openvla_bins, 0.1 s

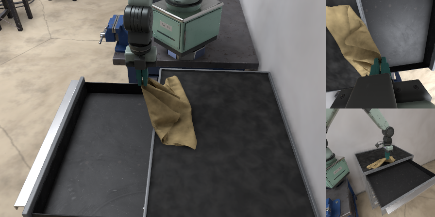R -68 -93 997, 1 73 68, -100 -3 4, 7. Camera 850, 0 -73 -68

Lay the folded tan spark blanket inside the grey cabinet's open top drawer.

110 134 134 128 128 128 0
